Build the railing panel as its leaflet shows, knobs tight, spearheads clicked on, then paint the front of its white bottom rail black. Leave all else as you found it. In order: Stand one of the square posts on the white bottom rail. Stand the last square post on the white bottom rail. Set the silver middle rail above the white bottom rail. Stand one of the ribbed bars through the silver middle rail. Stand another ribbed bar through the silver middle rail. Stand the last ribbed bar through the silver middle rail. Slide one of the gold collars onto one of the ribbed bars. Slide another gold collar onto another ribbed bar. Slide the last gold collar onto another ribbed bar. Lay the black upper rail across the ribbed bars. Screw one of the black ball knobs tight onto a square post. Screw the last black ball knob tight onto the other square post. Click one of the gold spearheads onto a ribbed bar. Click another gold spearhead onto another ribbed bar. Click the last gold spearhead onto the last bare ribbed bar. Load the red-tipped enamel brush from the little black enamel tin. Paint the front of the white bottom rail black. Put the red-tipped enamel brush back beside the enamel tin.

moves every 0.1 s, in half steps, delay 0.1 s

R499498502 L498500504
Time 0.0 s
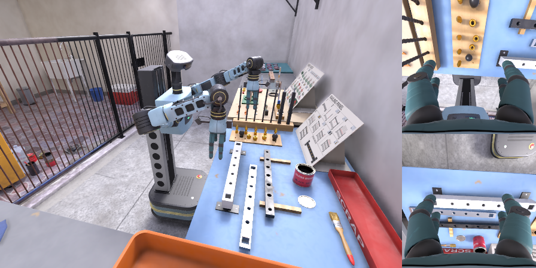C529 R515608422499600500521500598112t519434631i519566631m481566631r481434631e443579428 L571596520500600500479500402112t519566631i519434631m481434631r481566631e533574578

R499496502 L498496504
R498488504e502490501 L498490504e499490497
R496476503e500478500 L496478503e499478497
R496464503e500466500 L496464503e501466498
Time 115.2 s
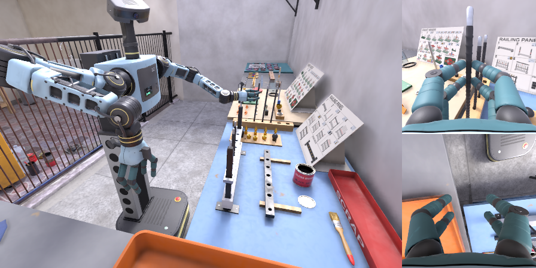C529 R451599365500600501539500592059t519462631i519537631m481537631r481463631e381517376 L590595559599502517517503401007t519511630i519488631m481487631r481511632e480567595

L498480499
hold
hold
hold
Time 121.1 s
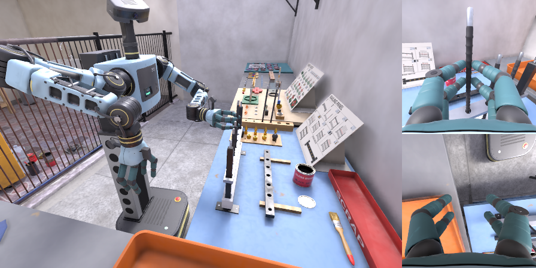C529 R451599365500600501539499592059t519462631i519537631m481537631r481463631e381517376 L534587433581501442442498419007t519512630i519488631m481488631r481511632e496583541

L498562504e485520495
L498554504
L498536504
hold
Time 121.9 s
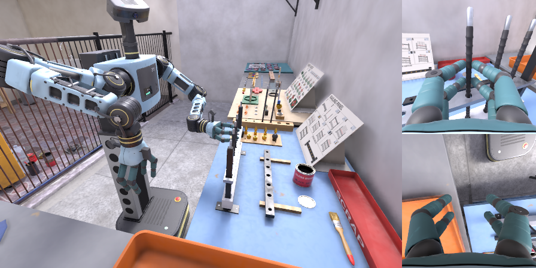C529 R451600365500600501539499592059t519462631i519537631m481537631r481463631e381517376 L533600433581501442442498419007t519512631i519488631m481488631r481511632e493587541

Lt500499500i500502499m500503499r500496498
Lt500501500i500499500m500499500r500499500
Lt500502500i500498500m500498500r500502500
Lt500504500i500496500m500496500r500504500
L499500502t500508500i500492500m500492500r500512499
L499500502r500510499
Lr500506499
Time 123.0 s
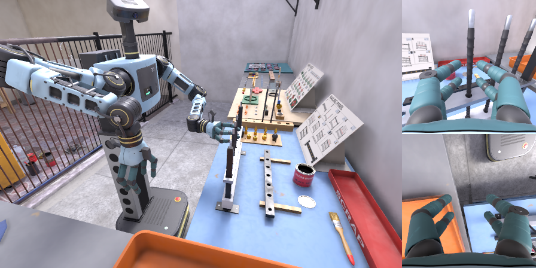C529 R451600365500600501539499592059t519462631i519537631m481537631r481463631e381517376 L533600433581501442442498419025t519521631i519479631m481479632r481522631e493587541

L437498548e493512539
L429498566500498500500e489512550
L435498580498494499500e489510561
L459500600498488499500t500501501i500499500e487506574
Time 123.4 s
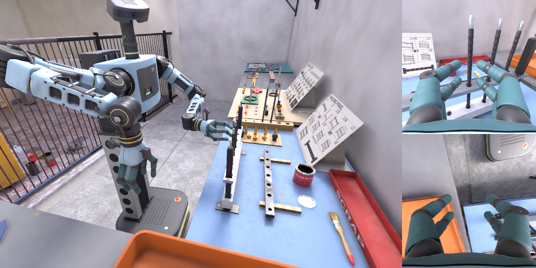C529 R451600365500600501539499592059t519462631i519537631m481537631r481463631e381517376 L526600439581501442442498419025t519521631i519479631m481478632r481522631e491589546

L489502621498482499500e485498586
L514502642501476498500t500501500e483490600
L530504659501472498500e480480612
L538504671501470498500i500499500m500499500r500501500e472472618
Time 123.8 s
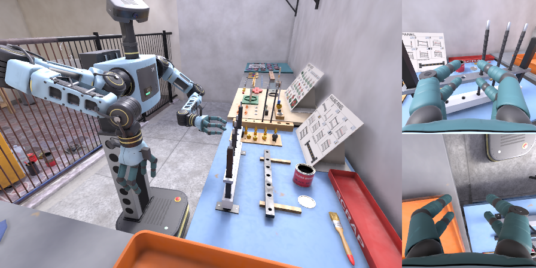C529 R451600365500600501539499592059t519462631i519537631m481537631r481463631e381517376 L522601456585501448448498415027t519522631i519478631m481478632r481522631e489589559

L542504677499468497500e468462618
L548504678499466497500t500501500e463454613
L552504678499466497500r500501500e461448605
L564504672499466497500e461444595
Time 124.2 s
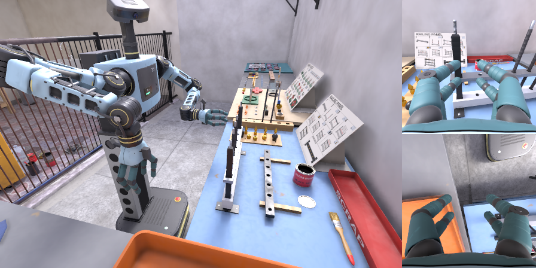C529 R451599365500600501539499592059t519462631i519537631m481537631r481463631e381517376 L527601479591501460460499409028t519522631i519478631m481478632r481522631e485583578

L576504665501466498500
L590504654502466496500
L603504642501466498500
L612504631501468498500
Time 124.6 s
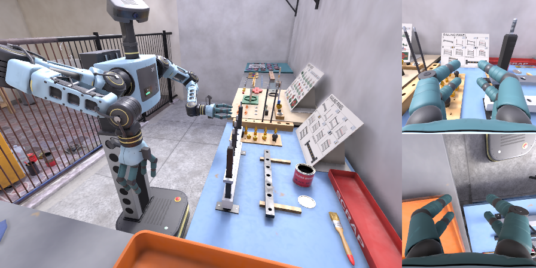C529 R451599365500600501539499592059t519462631i519537631m481537631r481463631e381517376 L539603508597500478478500403029t519523631i519477631m481477632r481523631e479575592

L620504624501468498500
L624504621501468498500e505478507
L626504620501468498500e513482500
L627504619501470498500e518488491
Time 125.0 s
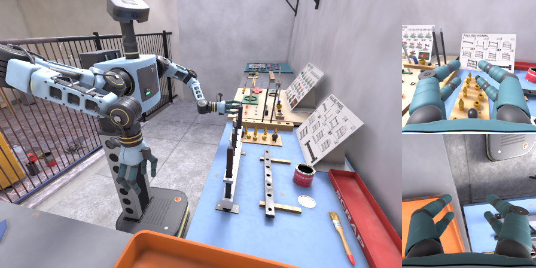C529 R451599365500600501539499592059t519462631i519537631m481537631r481463631e381517376 L558604528600499494494500400029t519523631i519477631m481477632r481523631e478571595

L625504618500470500500e520494485
L620502606500472500500e526500477
L612500589500476500500
L596500564
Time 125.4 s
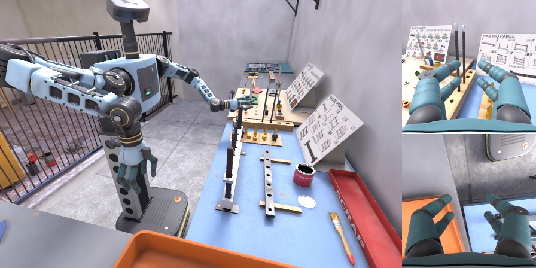C529 R451599365500600501539500592059t519462631i519537631m481537631r481463631e381517376 L577605546600498510510501400029t519523631i519477631m481477632r481523631e481569594

L577498543
L552498525
hold
L513498506
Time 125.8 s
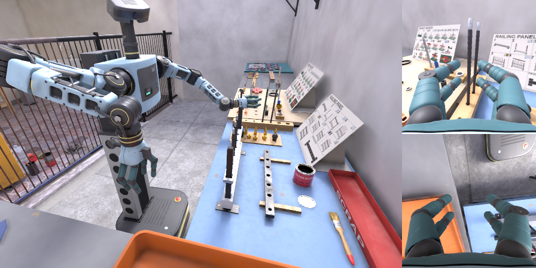C529 R451599365500600501539500592059t519462631i519537631m481537631r481463631e381517376 L591605554599498516516501401029t519523631i519477631m481477632r481523631e485570590

hold
hold
hold
hold
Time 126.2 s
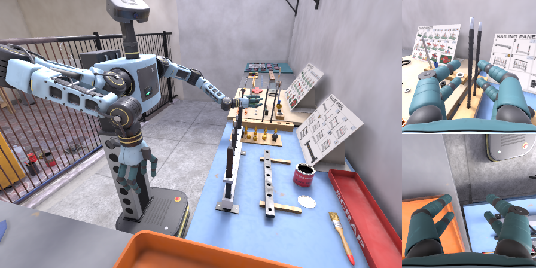C529 R451599365500600501539500592059t519462631i519537631m481537631r481463631e381517376 L593605555599498516516501401029t519523631i519477631m481477632r481523631e485570589

hold
hold
hold
L498500499
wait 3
L511500501499498502500
L523500502500498504500
L539500503502498505500
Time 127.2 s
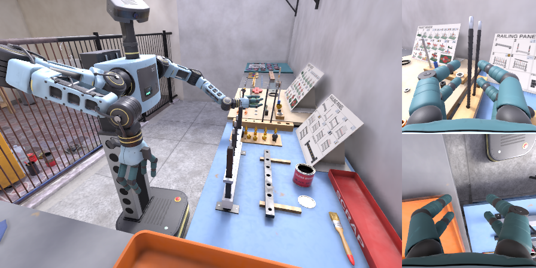C529 R451599365500600501539500592059t519462631i519537631m481537631r481463631e381517376 L593605555599499516516501401029t519523631i519477631m481477632r481523631e485570589

L545500504502498505500
L544500506502500505500
L537498507
L524498505
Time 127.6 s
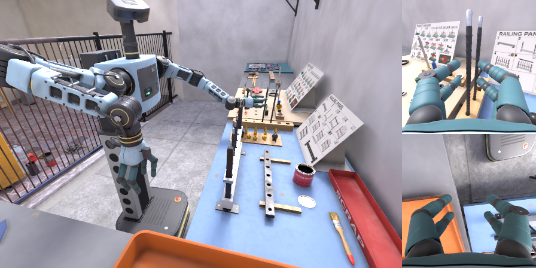C529 R451599365500600501539500592059t519462631i519537631m481537631r481463631e381517376 L600605555599502517517503402029t519523631i519477631m481477632r481523631e488571585

hold
hold
Lt500495500i500506500m500506500r500495500
hold
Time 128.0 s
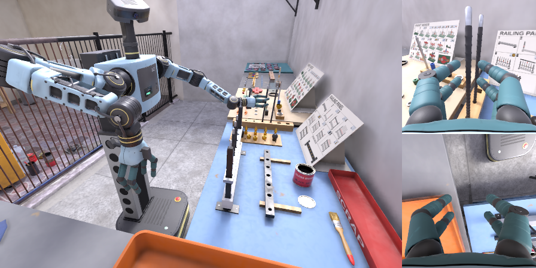C529 R451599365500600501539500592059t519462631i519537631m481537631r481463631e381517376 L603605556599502517517503401029t519523631i519477631m481478632r481523631e490571583

Lt500495500i500506500m500506500r500495500
Lt500495500i500506500m500506500r500495500
Lt500495500i500506500m500506500r500495500
Lt500495500i500506500m500506500r500495500
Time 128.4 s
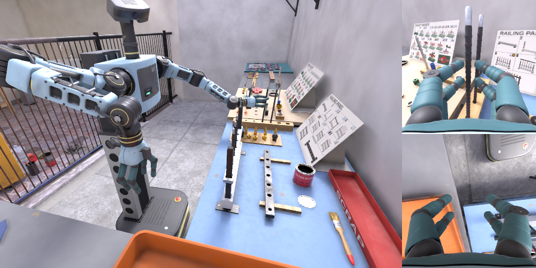C529 R451599365500600501539500592059t519462631i519537631m481537631r481463631e381517376 L603605556599502517517503401015t519516631i519485631m481485632r481517631e490571583

Lt500495500i500506500m500506499r500495500
Lt500497500i500506500m500507499r500495500
Lt500501500i500501499m500501499r500497500
Lt500496498i500506497m500507497r500495498
L499496502
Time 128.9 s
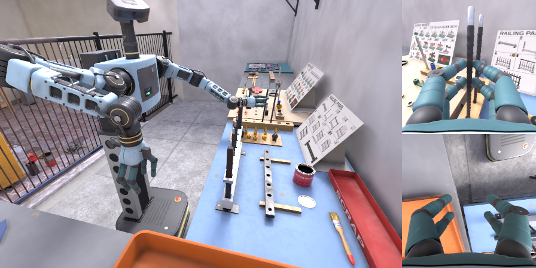C529 R451599365500600501539500592059t519462631i519537631m481537631r481463631e381517376 L603605556599502517517503401009t519514632i519489632m481488632r481513632e490571583

L499484502
L500468500m500506498
L500446500r500495498e502474514
L499430497
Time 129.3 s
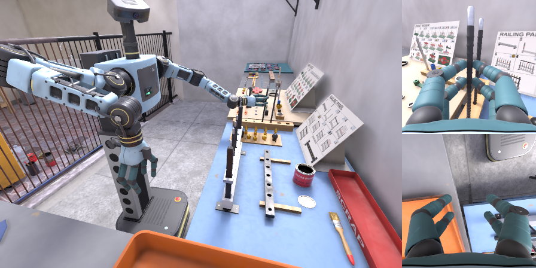C529 R451599365500600501539500592059t519462631i519537631m481537631r481463631e381517376 L603603556599502517517503401007t519513631i519490631m481489631r481513631e489571584

L498430499
L498440499
L499462502
hold
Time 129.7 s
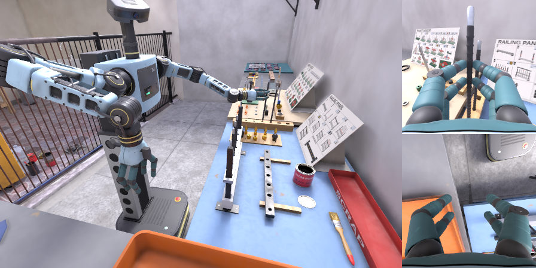C529 R451599365500600501539500592059t519462631i519537631m481537631r481463631e381517376 L603593555599502517517503401007t519513631i519489631m481489631r481513631e489566587

hold
hold
L497496501
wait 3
L496480498
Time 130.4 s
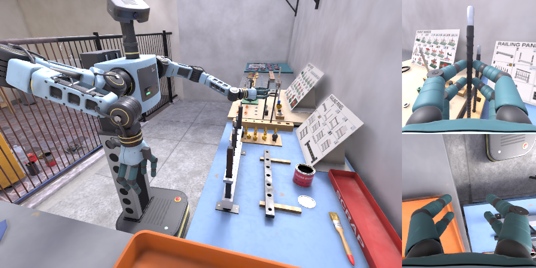C529 R451599365500600501539500592059t519462631i519537631m481537631r481463631e381517376 L603592555599502517517503401007t519513631i519489631m481489631r481513631e489565587

L491464496
L476448484498504499500
L457440470498510499500
L431444449498516499500
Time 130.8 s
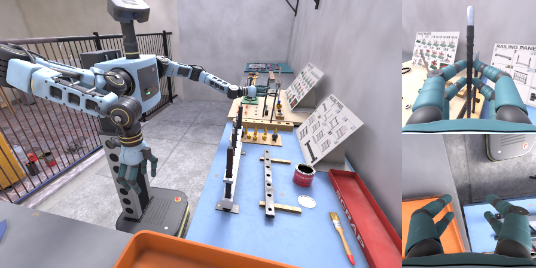C529 R451599365500600501539500592059t519462631i519537631m481537631r481463631e381517376 L601587554599502516516502401007t519513631i519489631m481489631r481513631e488564589

L408450432499522497500
L390456419499526497500
L381456410499528497500e463474540
L376456407499530497500
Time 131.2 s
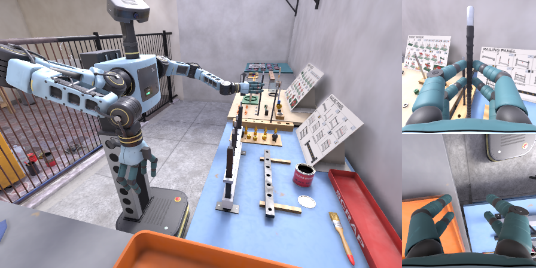C529 R451599365500600501539500592059t519462631i519537631m481537631r481463631e381517376 L588579544600502505505502400007t519513631i519489631m481489631r481513631e483561595

L377456406499530497500
L375458405498530499500
L377458406498530499500
L375458405498532499500
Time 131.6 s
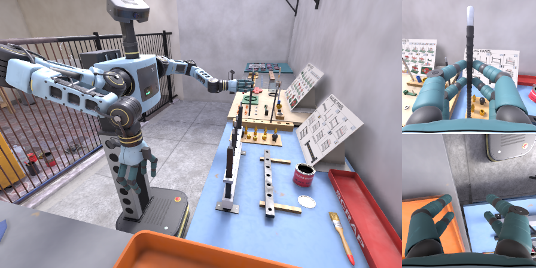C529 R451599365500600501539500592059t519462631i519537631m481537631r481463631e381517376 L571574531600501492491501400007t519513631i519489631m481489631r481513631e478557600

L378458404499532497500
L382460399499532497500
L388464391499530497500e526512477
L400470379498526499500e554522453
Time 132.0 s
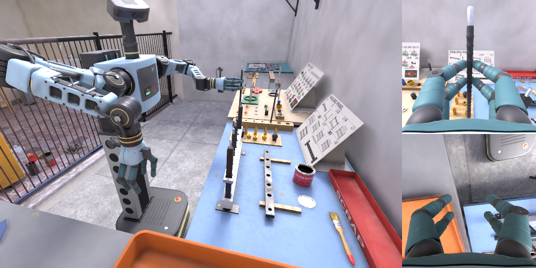C529 R451599365500600501539500592059t519462631i519537631m481537631r481463631e381517376 L550567513596501474474501404007t519513631i519489631m481489631r481513631e476557601

L412476369498520499500e577536422
L425482360e596548387
L436486352m500505498r500494497e600554355
L446490348e593552334
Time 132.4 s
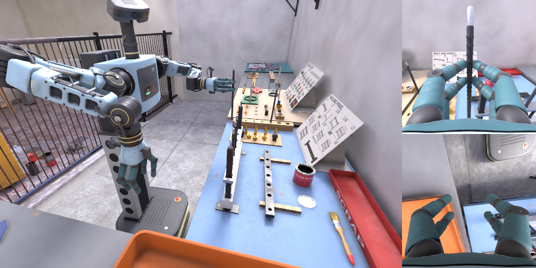C529 R451599365500600501539500592059t519462631i519537631m481537631r481463631e381517376 L537563493593500464464500407007t519513631i519489631m481489631r481513631e487561591

L454494345e569560323
L459498345e538574319
L465498350e505588327
L481500369e482586352
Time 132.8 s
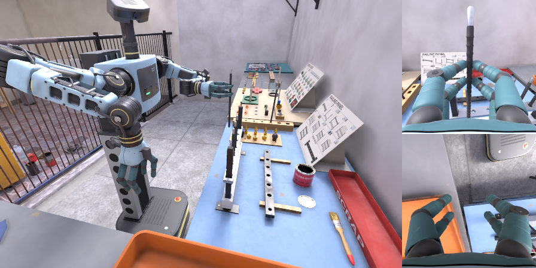C529 R451600365499600501539500592059t519462631i519537631m481537631r481463631e381517376 L531563468593500464464501407007t519513631i519489631m481489631r481512631e499571565

L502502390e470572382
L527504420e476544420
L546506445e488518452
L547512467
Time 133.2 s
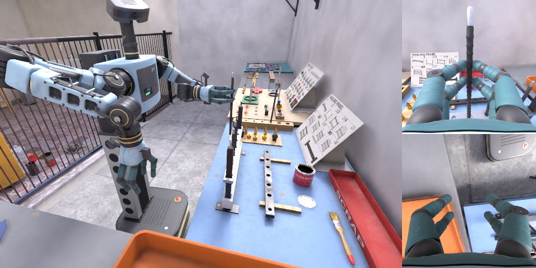C529 R451600365500600501539500592059t519462631i519537631m481537631r481463631e381517376 L531563451593500464464500407007t519513631i519489631m481489631r481513631e496582544

L538520485
L522518495
hold
hold
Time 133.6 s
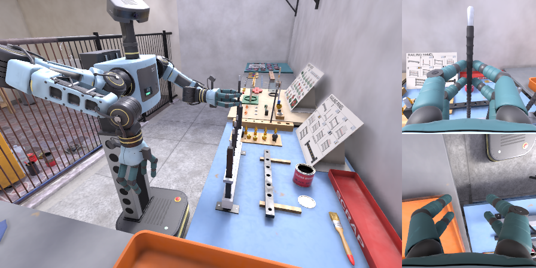C529 R451600365500600501539500592059t519462631i519537631m481537631r481463631e381517376 L537565447593500464464500407007t519513631i519489631m481489631r481512631e496583541

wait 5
L498496504
hold
hold
L500508504
L502522505499500502500
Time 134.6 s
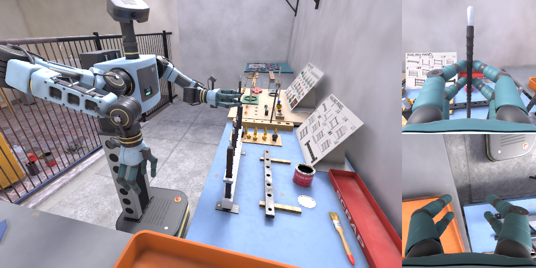C529 R451600365500600501539499592059t519462631i519537631m481537631r481463631e381517376 L538566447593500463463500407007t519513631i519489631m481489631r481512631e496583542

L502538505
L500550504
L498566504e487518509
L498580504e484522510
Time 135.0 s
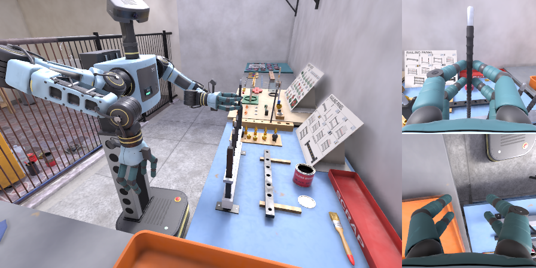C529 R451599365500600501539499592059t519462631i519537631m481537631r481463631e381517376 L538570448593501463463500407007t519513631i519489631m481489631r481512631e494585543

L498590504e482522509
L498592504e480524506
L496582503e481522502
L496570503e484518501
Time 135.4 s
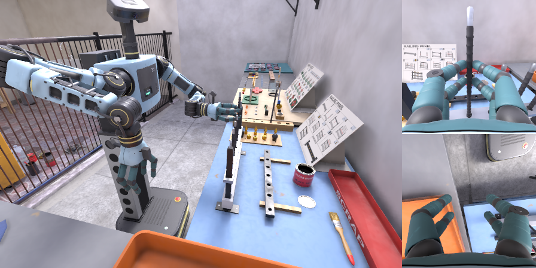C529 R451599365500600501539499592059t519462631i519537631m481537631r481463631e381517376 L538584448593501464464500407007t519512631i519489631m481489631r481513631e492589544

L496562503e487516500
L498558504e487514498
L498552504e488512497
L499544502
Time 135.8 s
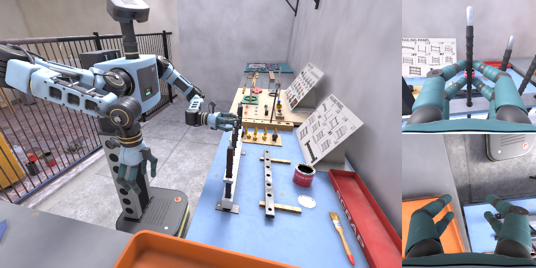C529 R451600365500600501539499592059t519462631i519537631m481537631r481463631e381517376 L538595448593501463463500407007t519512631i519489631m481489631r481513631e489591545

L499530502
L498516504
hold
hold
